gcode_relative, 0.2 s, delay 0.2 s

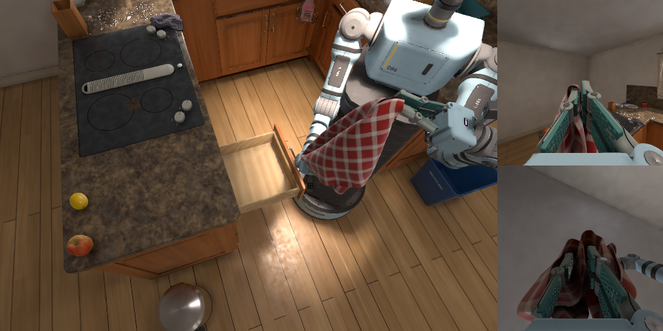R 537 -106 1268, 47 32 82, -37 92 -14, 24. L 497 -52 1556, 17 -95 26, -98 -17 0, 3. Camera 923 -159 1970, -39 -20 -90, -45 89 0

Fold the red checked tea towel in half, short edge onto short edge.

T1 G91 G1 X0.5 Y0.1 Z7.7 A0.3 B-0.6 C0.0 S24.3
T2 G91 G1 X0.0 Y0.0 Z0.0 A0.0 B0.0 C0.0 S0.0
